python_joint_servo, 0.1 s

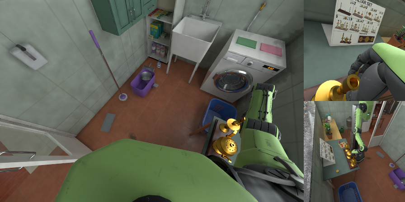R joints 38 35 43 -111 129, 428 -548 301, 2 1 -100, -93 -37 -2, 26, tips 12 26 124, 25 68 125, 4 66 124, -10 40 59. Torso joints 896. Base. Camera 115 11 932, 47 9 -88, 18 -98 0
arm.servo_j([0.663, 0.615, 0.754, -1.938, 2.249])
arm.gripper.move(0.026)
arm.move_thumb(0.012, 0.026, 0.124)
arm.move_index(0.025, 0.068, 0.125)
arm.move_middle(0.004, 0.066, 0.124)
arm.move_ring(-0.010, 0.040, 0.059)
torso.move(0.896)
base.move(0.000, 0.000, 0.000)

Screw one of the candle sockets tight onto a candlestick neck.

arm.servo_j([0.656, 0.615, 0.764, -1.934, 2.236])
arm.gripper.move(0.032)
arm.move_thumb(0.013, 0.023, 0.124)
arm.move_index(0.025, 0.072, 0.125)
arm.move_middle(0.004, 0.070, 0.124)
